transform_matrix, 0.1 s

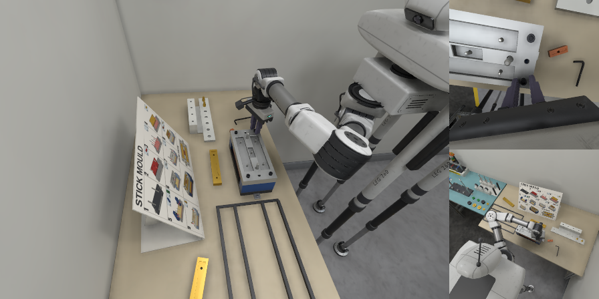R 545 -122 972, 0 0 -100, 35 -94 0, 21. Base. Camera 813 497 1564, -16 -65 -74, -98 18 5
matrix: 0.936 0.353 0.002 0.545 0.353 -0.936 -0.003 -0.122 0.000 0.004 -1.000 0.972; gripper: 0.021
base: 0.000 0.000 0.000

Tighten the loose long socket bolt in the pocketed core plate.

matrix: 0.634 0.773 0.003 0.545 0.773 -0.634 -0.002 -0.122 0.000 0.004 -1.000 0.972; gripper: 0.000
